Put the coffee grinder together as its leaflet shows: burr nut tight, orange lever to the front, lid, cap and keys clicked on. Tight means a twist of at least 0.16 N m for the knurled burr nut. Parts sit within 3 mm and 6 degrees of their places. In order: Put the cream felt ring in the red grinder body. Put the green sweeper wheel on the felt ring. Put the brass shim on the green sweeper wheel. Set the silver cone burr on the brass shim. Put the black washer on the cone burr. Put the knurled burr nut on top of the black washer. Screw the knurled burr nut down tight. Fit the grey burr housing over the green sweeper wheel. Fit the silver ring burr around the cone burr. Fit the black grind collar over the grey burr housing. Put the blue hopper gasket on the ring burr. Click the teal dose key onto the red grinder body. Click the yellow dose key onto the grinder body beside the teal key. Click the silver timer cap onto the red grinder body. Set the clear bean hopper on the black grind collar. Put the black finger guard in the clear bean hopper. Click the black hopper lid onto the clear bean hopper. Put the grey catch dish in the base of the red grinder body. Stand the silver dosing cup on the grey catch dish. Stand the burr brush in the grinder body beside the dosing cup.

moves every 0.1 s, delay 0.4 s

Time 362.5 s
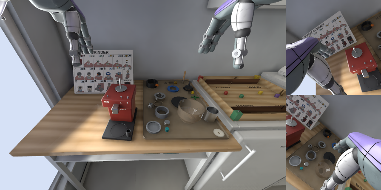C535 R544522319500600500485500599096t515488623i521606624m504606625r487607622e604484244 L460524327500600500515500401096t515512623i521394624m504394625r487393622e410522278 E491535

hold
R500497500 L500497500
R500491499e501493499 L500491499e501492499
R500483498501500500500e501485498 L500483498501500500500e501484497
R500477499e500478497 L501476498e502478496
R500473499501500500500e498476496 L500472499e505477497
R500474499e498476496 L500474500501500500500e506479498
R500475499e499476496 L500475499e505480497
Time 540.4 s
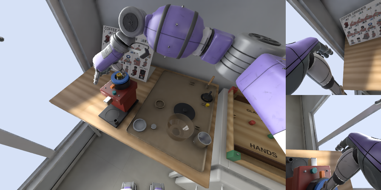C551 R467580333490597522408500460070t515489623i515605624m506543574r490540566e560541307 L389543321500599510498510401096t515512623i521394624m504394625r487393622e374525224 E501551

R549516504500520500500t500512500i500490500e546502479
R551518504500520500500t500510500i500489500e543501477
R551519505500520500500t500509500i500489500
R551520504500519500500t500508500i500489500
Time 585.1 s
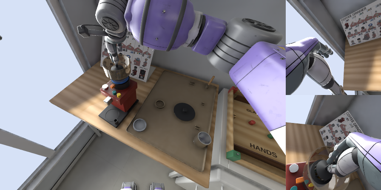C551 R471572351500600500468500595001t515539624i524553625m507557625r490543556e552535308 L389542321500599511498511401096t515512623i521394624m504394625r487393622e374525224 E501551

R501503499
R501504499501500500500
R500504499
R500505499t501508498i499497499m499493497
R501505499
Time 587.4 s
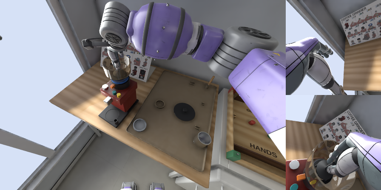C551 R472578350500600503468497595006t515536625i524556626m506559625r490543556e553538308 L389542321500599511498511401096t515512623i521394624m504394625r487393622e374525224 E501551

R527469494500499500500t500491500i500509500m500509500r500499505e526482498
R542477492m500508500r500499505e540490493
R553488490499498500500e550498488
R558497489e555503484
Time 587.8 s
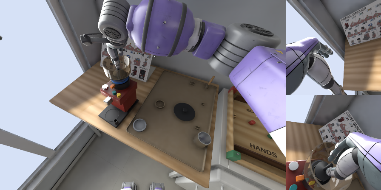C551 R472574350501600503468497595018t515531625i524563626m506565625r490542559e553536308 L389542321500599511498511401096t515512623i521394624m504394625r487393622e374525224 E501551

R557504489e554506480
R555511489499499500500e551509476
R550518489e546511473
R548527490498499500500
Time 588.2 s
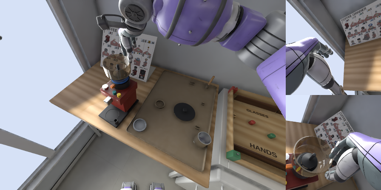C551 R489564347500600503467497594034t515522625i524572626m506572625r490540565e569532305 L389542321500599511498511401096t515512623i521394624m504394625r487393622e374525224 E501551

R546532491499498499500
R545538492499498499500
R543543492
R540544494499499500500
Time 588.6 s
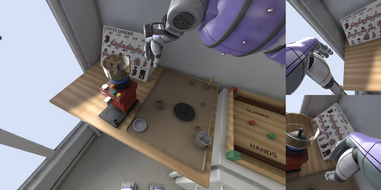C551 R514569342500600503465498594035t515522625i524572626m506572625r490540566e596537292 L389542321500599511498511401096t515512623i521394624m504394625r487393622e374525224 E501551

R537542496
R536543495499499500500
R535544493e516505471
R535544493500499500500
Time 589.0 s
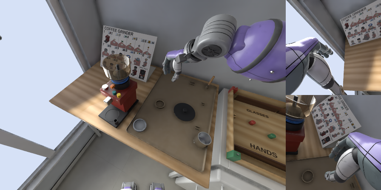C551 R533586338500600501463499593035t515522625i524572626m506572625r490540566e609544277 L389542321500599511498511401096t515512623i521394624m504394625r487393622e374525224 E501551

R534544494500499500500
R530545494
R525542495500499500500
R515535497
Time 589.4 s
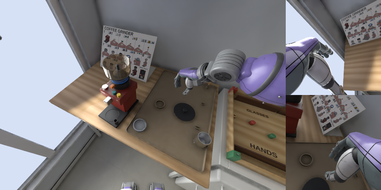C551 R546602336500600500462500592035t515522625i524572626m506572625r490540566e615547267 L389542321500599511498511401096t515512623i521394624m504394625r487393622e374525224 E501551

R505525499
R500514499
hold
R499500500
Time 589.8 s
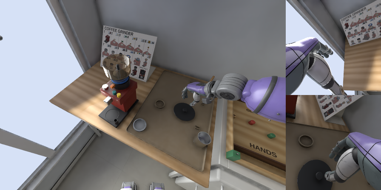C551 R559621334500600500460500592035t515522625i524572626m506572625r490540566e618550260 L389542321500599511498511401096t515512623i521394624m504394625r487393622e374525224 E501551

hold
hold
hold
R499507499
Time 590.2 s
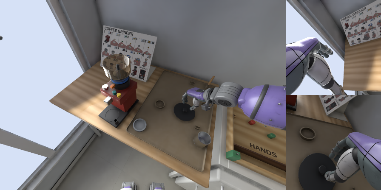C551 R561628334500600500460500592035t515522625i524572626m506572625r490540566e618553260 L389542321500599511498511401096t515512623i521394624m504394625r487393622e374525224 E501551

R498515498
R498522498
R499523500
R500518500
R500513499t500504500i500496500m500497500
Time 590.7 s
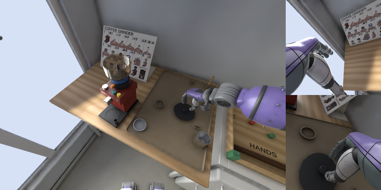C551 R560630334500600500460500592035t515522625i524572626m506572625r490540566e617553260 L389542321500599511498511401096t515512623i521394624m504394625r487393622e374525224 E501551

R501507499t500510500i500490500m500491500
R500503499t500513500i500487500m500488500
Rt500509500i500493500
R499500500500499500500t500505498i499497499m500499499
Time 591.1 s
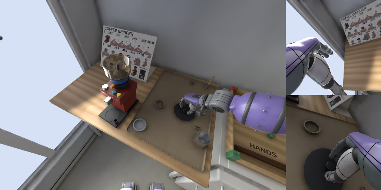C551 R560639333500600500460500592034t515522625i524571626m506572625r490540566e615558261 L389542321500599511498511401096t515512623i521394624m504394625r487393622e374525224 E501551

Rt502515494i498494497m499496497r500500497
R500501500500500500500t502521492i498490496m499493496
R500500500m500492496r500500497
Rt502520493i498487496m500490496r500500497
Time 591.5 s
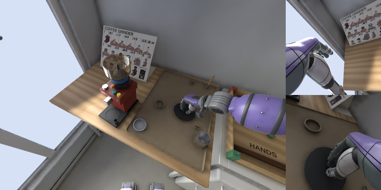C551 R560640333500600500460500592017t515530625i524563626m507562626r490540566e615558261 L389542321500599511498511401096t515512623i521394624m504394625r487393622e374525224 E501551

Rt502521493
Rr500500497
Rr500501497
hold
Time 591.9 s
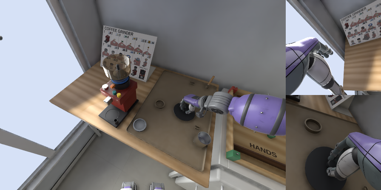C551 R560640333500600500460500591015t515532624i524563625m506563625r490540562e615559261 L389542321500599511498511401096t515512623i521394624m504394625r487393622e374525224 E501551

hold
Rt503521492r500501498
R500499499
hold
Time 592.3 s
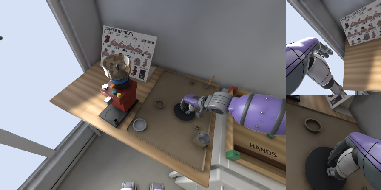C551 R560640333500600500460500591015t515532624i524562626m506562625r490541558e615559261 L389542321500599511498511401096t515512623i521394624m504394625r487393622e374525224 E501551

R500500500
hold
R499495500
R499485500e504490501
R496473502500497500500
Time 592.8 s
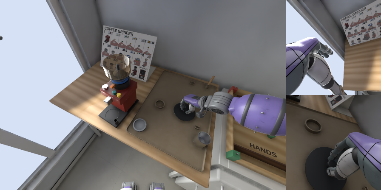C551 R560640333500600500460500591015t515533624i524563626m506563625r490542556e615558261 L389542321500599511498511401096t515512623i521394624m504394625r487393622e374525224 E501551

R490461503500493500500
R481453505500490500500
R475453503499489500500t503523491i498486495m500489496r500501499
R470451504499489500500
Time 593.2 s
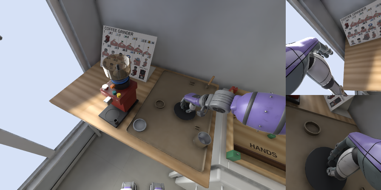C551 R559634333500600500458500591014t515533624i524563626m506563625r490542556e616555261 L389542321500599511498511401096t515512623i521394624m504394625r487393622e374525224 E501551

R470451505500489500500
R470449506500489500500m499489495
R472451504499489500500e491483520
R472452504500489500500e490482521
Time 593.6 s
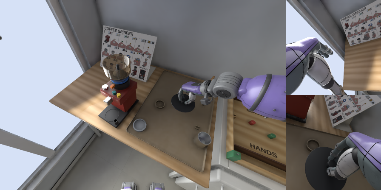C551 R551616334500600500447500585014t515533624i524562626m506563625r490543556e617550263 L389542321500599511498511401096t515512623i521394624m504394625r487393622e374525224 E501551

R472452506500488500500
R471454507499488500500
R469452507500487500500
R466454507500486500500
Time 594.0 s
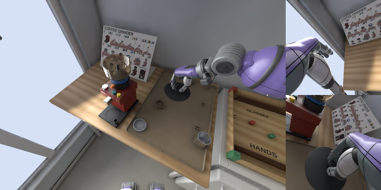C551 R537593336501600501432500574014t515533624i525562625m506562625r490543555e613542273 L389542321500599511498511401096t515512623i521394624m504394625r487393622e374525224 E501551

R463458508500486500500
R459462510500487501500e467482530
R456466510500488501500e463482529
R452473511500489500500e458485528
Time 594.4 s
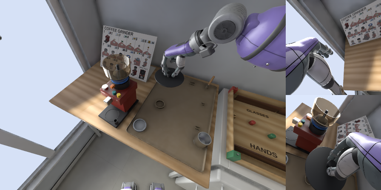C551 R526575339501600500421500561014t515533624i525562625m506562625r490543555e607537281 L389542321500599511498511401096t515512623i521394624m504394625r487393622e374525224 E501551

R451484511500490500500e455490525
R448493511500490500500
R444500512501490500500
R444507512501489500500
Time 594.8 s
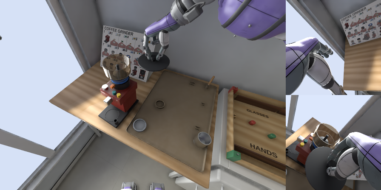C551 R508559343500600500411500545014t515533624i525562625m506562625r490543555e593530294 L389542321500599511498511401096t515512623i521394624m504394625r487393622e374525224 E501551

R450511511501489501500
R462514508500491501500
R480517505501495500500
R495515502
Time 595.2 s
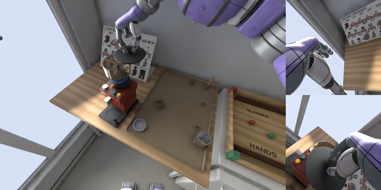C551 R485557348501600500405501530014t515533624i525562625m506562625r490543555e572527304 L389542321500599511498511401096t515512623i521394624m504394625r487393622e374525224 E501551

R500509501
R501503501500500501500
Rt504522491i497485494
R500500500
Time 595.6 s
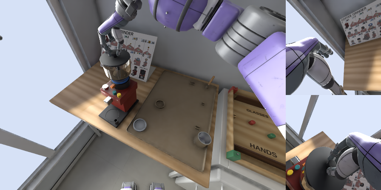C551 R472563351501600500402501520014t515533624i525562625m506562625r490543555e555530308 L390542321500599511498511401096t515512623i521394624m504394625r487393622e374525224 E501551

hold
hold
hold
hold
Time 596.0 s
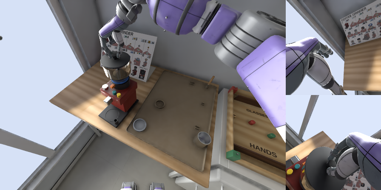C551 R472565351500600500402500520014t515533624i524562625m506562625r490543555e555532308 L389542321500599511498511401096t515512623i521394624m504394625r487393622e374525224 E501551

R500500501
Re501496500
hold
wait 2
R500500500
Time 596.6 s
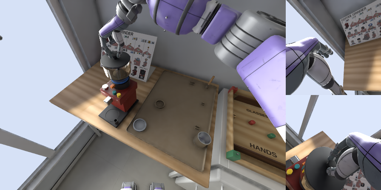C551 R472565351500600500402500520014t515533624i524562625m506562625r490543555e555531308 L389542321500599511498511401096t515512623i521394624m504394625r487393622e374525224 E501551

R501501501
R501502501
R501504500
R500505499
R500506499
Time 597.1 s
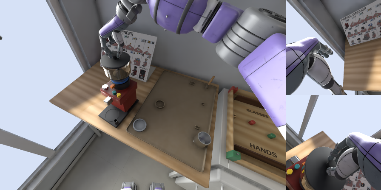C551 R472565351500600500402500520014t515533624i524562625m506562625r490543555e555531308 L389542321500599511498511401096t515512623i521394624m504394625r487393622e374525224 E501551

R500506499
R499506500
R499506500
R500500500
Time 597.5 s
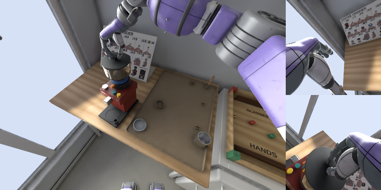C551 R472567351500600500402500520014t515533624i524562625m506562625r490543555e556532308 L389542321500599511498511401096t515512623i521394624m504394625r487393622e374525224 E501551

R500498499t502523492i498489497
R500498500
hold
hold
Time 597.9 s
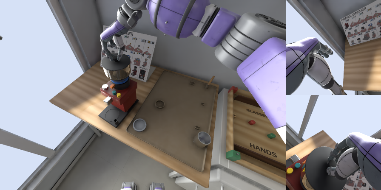C551 R472568351500600500402500520011t516534623i524560624m506560624r490543555e556533308 L389542321500599511498511401096t515512623i521394624m504394625r487393622e374525224 E501551

hold
hold
R500500499t502521492i497489496m500491496
R500502499t501517494i497490496m500493497
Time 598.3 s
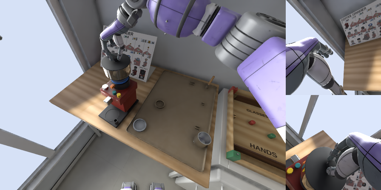C551 R472567351500600500402500520013t515533624i525561626m506561625r490543555e556532308 L389542321500599511498511401096t515512623i521394624m504394625r487393622e374525224 E501551

R500504500
R500505501t502517494
R500505501t502520493i498489497m500492497
R500506501t503522492i497488496m500491496
R500508500500500499500t503525491i497487496m500490496
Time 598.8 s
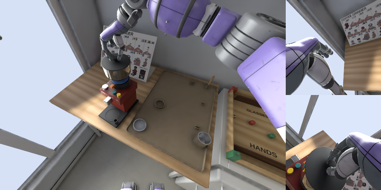C551 R472568351500600500402500520014t515532624i524562625m506562625r490543555e556532308 L389542321500599511498511401096t515512623i521394624m504394625r487393622e374525224 E501551

R501509500i497487495
R501510500
hold
hold
R500500501500500500500 L500497500501500500500
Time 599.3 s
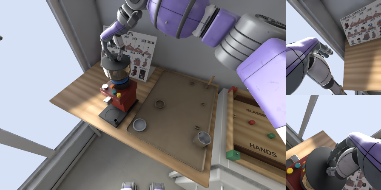C551 R472568351500600501402500520014t515532624i524561625m506561624r490543555e556533308 L389542321500599511498511401096t515512623i521394624m504394625r487393622e374525224 E501551

hold
hold
hold
R500500500 L499499499
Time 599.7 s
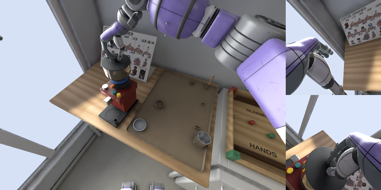C551 R472568351500600501402499520014t515532624i524561625m505561624r490543555e556533308 L389542321500599511498511401096t515512623i521394624m504394625r487393622e374525224 E501551

hold
hold
hold
R499505501t502522492i498488496
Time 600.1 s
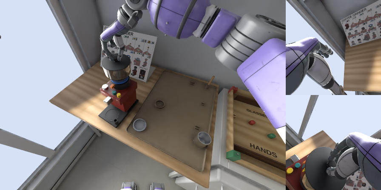C551 R472568351500600501402499520014t515533624i524561625m505562625r490543555e556533308 L389541320500599512498512401096t515512623i521394624m504394625r487393622e374525224 E501551

R499509501499500499500t501510497i499495498m500496498
R500509501t500499500i500501500m500501500
hold
Rt500499500i500502500m500502501
R500504501t500499500i500502500m500502500
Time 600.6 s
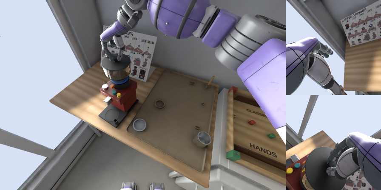C551 R472568351499600501402499520014t515532624i524561625m505561624r490543555e556533308 L389541320500599512498512401096t515512623i521394624m504394625r487393622e374525224 E501551

R500495501t500497500i500504500m500504500
R499485501t500491500i499509500m500509500r500498504
R499475501i499508500m501507501r500499505
R500474499t500495500i499504500r500499505
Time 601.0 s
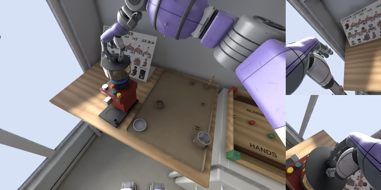C551 R472569351500600500402500520018t515530624i525564625m505563625r490543555e555534308 L389541321500599512498512401096t515512623i521394624m504394625r487393622e374525224 E501551

R501483499t500499500m501500500r500499506
Ri500499500r500499505
Rr500499504
hold
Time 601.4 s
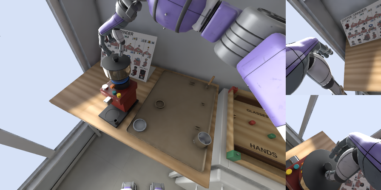C551 R472561351501600500402501520035t515522624i524572625m506572625r490542560e554529308 L389541320500599512498512401096t515512623i521394624m504394625r487393622e374525223 E501551

hold
Rt500497501i500505502m499496498
Rt499486502i497516502m498484487
Rt500475501i494524501m499474469
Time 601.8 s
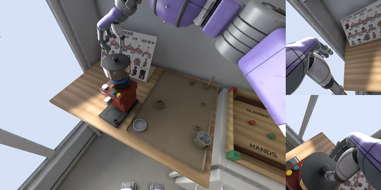C551 R472559351501600500402501520034t515522624i524571625m507571625r490540566e554529308 L389541320500599512498512401096t515512623i521394624m504394625r487393622e374525223 E501551

Rt500471498i493526497m501478461
Rt500479497i494518496m501490469
Ri497508497m501498481
Rt500496499
Rm500500496
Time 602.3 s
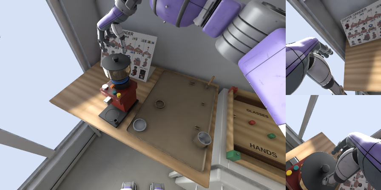C551 R472559351501600500402501520052t515503626i519593627m505548602r490540566e554528308 L389541320500599512498512401096t515512623i521394624m504394625r487393622e374525223 E501551

hold
hold
hold
hold
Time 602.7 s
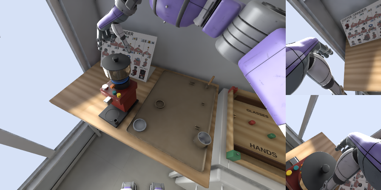C551 R472559351501600500402501520071t515488623i515605624m506543575r490540566e554529308 L389541320500599512498512401096t515512623i521394624m504394625r487393622e374525223 E501551

R505503490503498500500t501501500i500496501
R512505478506495499500t501505502i500491502
R519504465508493499500t500507501e539501494
R523503458510491499500t500508502i500494502m500500499
R522514457510491499500t500517503i500485502m500500497r500500499
R518527463510491499500t500502500i499500500m500500499r500500501
R514536472511490499500t500510501i500492501m500500499r500500499 L500500501
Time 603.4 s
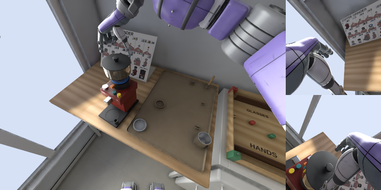C551 R474560347501600504401500516068t515489623i515601625m506543575r490540566e560530307 L389541320500599512498512401096t515512623i521394624m504394625r487393622e374525223 E501551

R512538479512488500500t500519500i501482500m500500497r500500497
R512542480513488500500t501528499i502472498r500500497
R513546480513489501500t500489498i500513498m500500502r500500502e524525484
R513549481512489502500m500500502e523527482
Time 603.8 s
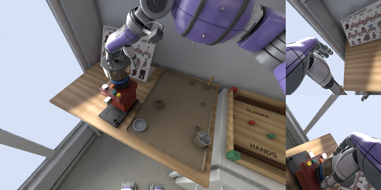C551 R483566331501598520400500504048t515503626i515589627m506543573r490540565e576533303 L389541320500599512498512401096t515512623i521394624m504394625r487393622e374525223 E501551

R513551482512489502500m500500503
R511551481512490502500
R509551480512490503500 L500500500
R508551482511489504500
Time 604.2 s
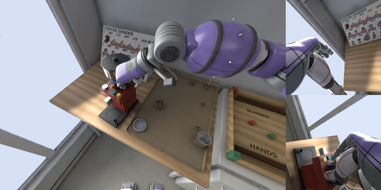C551 R489586322494591541401500485035t516512626i516583627m506543572r490540565e589546295 L389541320500599512498512401096t515512623i521394624m504394625r487393622e374525224 E501551

R508553485511489504500
R508551491509492503500
R506545496506495502500
R503534499504497501500
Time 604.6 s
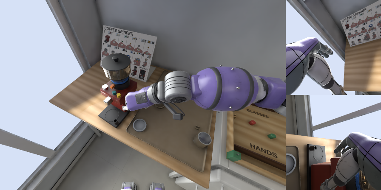C551 R493608314483582554405500470057t515498624i515596626m506543574r490540566e597560285 L389541320500599512498512401096t515512623i521394624m504394625r487393622e374525223 E501551

R501523499
R501513499500500500500
hold
hold
